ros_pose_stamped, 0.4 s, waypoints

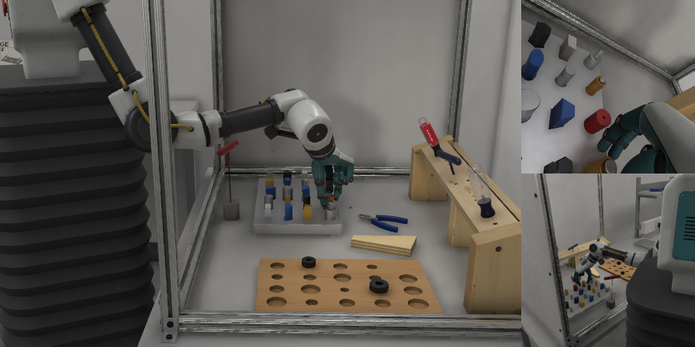R 514 -276 832, 5 -4 -100, 79 61 2, 30, tips 15 24 124, 24 69 126, 6 69 125, -10 41 63, -22 39 58. Base. Camera -103 -1399 1315, 35 88 -32, 93 -38 -1
pose: {position: {x: 0.5139, y: -0.2760, z: 0.8317}, orientation: {x: 0.439, y: 0.898, z: -0.007, w: 0.033}}
gripper: {position: 0.0303}
thumb: {thumb_x: 0.0151, thumb_y: 0.0241, thumb_z: 0.1243}
index: {index_x: 0.0235, index_y: 0.0693, index_z: 0.1255}
middle: {middle_x: 0.0063, middle_y: 0.0695, middle_z: 0.1254}
ring: {ring_x: -0.0098, ring_y: 0.0413, ring_z: 0.0626}
little: {little_x: -0.0217, little_y: 0.0393, little_z: 0.0583}
base: {forward: 0.0000, left: 0.0000, turn_left: 0.000}

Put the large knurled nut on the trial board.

pose: {position: {x: 0.5142, y: -0.2756, z: 0.8385}, orientation: {x: 0.439, y: 0.898, z: -0.007, w: 0.033}}
gripper: {position: 0.0300}
thumb: {thumb_x: 0.0150, thumb_y: 0.0238, thumb_z: 0.1243}
index: {index_x: 0.0235, index_y: 0.0698, index_z: 0.1255}
middle: {middle_x: 0.0063, middle_y: 0.0698, middle_z: 0.1254}
ring: {ring_x: -0.0098, ring_y: 0.0406, ring_z: 0.0655}
little: {little_x: -0.0209, little_y: 0.0393, little_z: 0.0595}
base: {forward: 0.0000, left: 0.0002, turn_left: 0.000}
